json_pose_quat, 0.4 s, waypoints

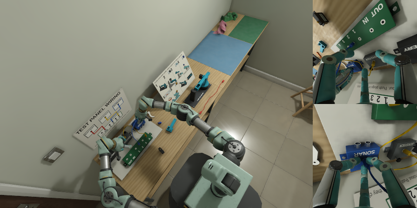R 706 -103 890, 18 33 -93, 43 82 37, 15, tips 0 -20 146, 12 5 150, -11 5 149. L 620 110 950, -3 -37 -93, 8 93 -37, 59, tips 0 38 147, 32 -19 147, -32 -19 147. Base. Camera 130 167 2069, 41 -34 -85, -76 -65 -10
{"right": {"position": [0.706, -0.103, 0.890], "rotation": [0.047, 0.236, 0.953, 0.184], "gripper": 0.015, "thumb": [0.000, -0.020, 0.146], "index": [0.012, 0.005, 0.150], "middle": [-0.011, 0.005, 0.149]}, "left": {"position": [0.620, 0.110, 0.950], "rotation": [0.008, -0.042, -0.981, 0.188], "gripper": 0.059, "thumb": [0.000, 0.038, 0.147], "index": [0.032, -0.019, 0.147], "middle": [-0.032, -0.019, 0.147]}, "base": [0.000, 0.000, 0.000]}

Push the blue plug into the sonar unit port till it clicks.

{"right": {"position": [0.706, -0.103, 0.895], "rotation": [0.048, 0.235, 0.953, 0.185], "gripper": 0.001, "thumb": [0.000, -0.021, 0.146], "index": [0.010, 0.004, 0.149]}, "left": {"position": [0.603, 0.116, 0.952], "rotation": [0.006, -0.038, -0.985, 0.165]}}
